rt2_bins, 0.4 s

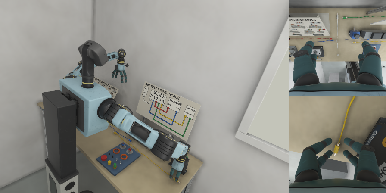R 369 -498 31, 0 0 -100, 96 29 0, 27, tips 19 -21 131, 19 22 131, -19 22 131, -19 -22 131. L 504 262 406, 0 0 -100, 0 -100 0, 112, tips 19 66 131, 19 -66 131, -19 -66 131, -19 66 131. Base. Camera -400 -767 856, 72 57 -39, 66 -73 15

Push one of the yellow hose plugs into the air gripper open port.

0 128 128 128 128 128 128 193 128 128 128 128 128 128 128 128 128 128 128 128 128 128 128 128 128 128 0 128 128 128 128 128 128 128 128 128 128 128 128 128 128 128
